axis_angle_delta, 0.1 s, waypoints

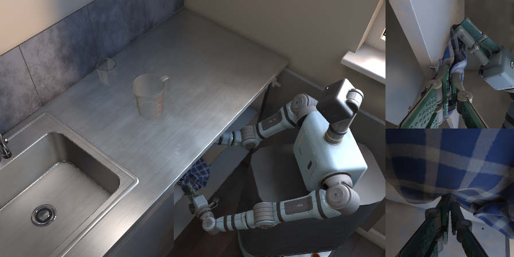R 610 -176 553, 60 33 -73, -68 69 -25, 2. L 519 -98 544, 28 -94 -20, 6 -20 98, 2. Camera 675 782 2090, -11 -61 -78, -99 13 4

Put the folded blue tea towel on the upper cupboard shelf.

right position: 0.8 -0.9 -0.2; rotation: -0.82 0.50 -0.28 0.2; gripper: 0.7
left position: 0.1 0.0 -0.2; rotation: 0.46 -0.08 -0.88 0.6; gripper: 0.0
